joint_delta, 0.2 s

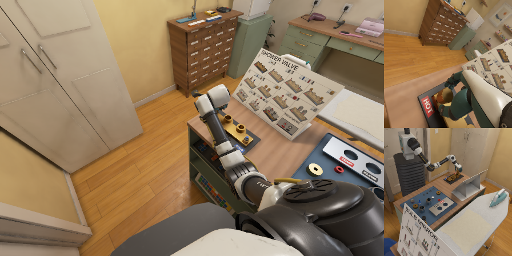R joints 23 14 89 -10 -83 38, 535 -389 67, 0 0 -100, 75 -67 0, 45, tips 15 17 124, 24 77 126, 6 77 126, -10 40 66, -22 40 58. Torso joints 405. Base. Head -25 50. Camera 66 -36 643, 57 -27 -77, -42 -91 0

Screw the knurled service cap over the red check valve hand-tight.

R467596547759563246499t500500500i500500500m500501500r500500500l500500501 B500500500 E500500
